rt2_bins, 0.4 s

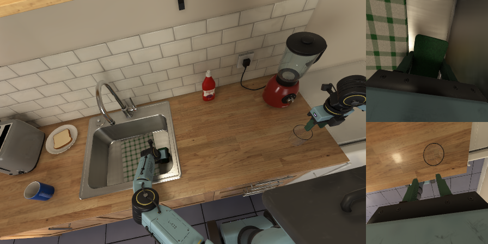R 396 -236 1129, 1 0 -100, 0 -100 0, 44. L 562 439 764, 28 -18 -94, -9 -98 16, 62. Camera 145 257 1773, 53 1 -85, -18 -98 -13

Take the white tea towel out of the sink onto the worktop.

0 128 128 128 128 128 128 153 128 128 129 128 128 128 78
